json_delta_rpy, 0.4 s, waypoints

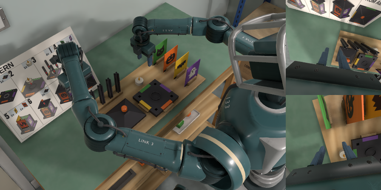R 604 -89 89, 0 -12 -99, -100 1 0, 56. L 590 275 190, 0 -1 -100, -1 -100 1, 30. Base. Camera -59 594 1050, 43 -44 -79, -72 -70 -1

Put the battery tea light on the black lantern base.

{"right": {"position": {"x": -14.3, "y": 34.7, "z": -4.7}, "rotation": {"roll": 3.6, "pitch": 0.5, "yaw": 24.3}, "grip": 0.52}, "left": {"position": {"x": 0.0, "y": -0.2, "z": 0.3}}, "base": {"forward": -0.1, "left": 0.2, "turn_left": 0.0}}
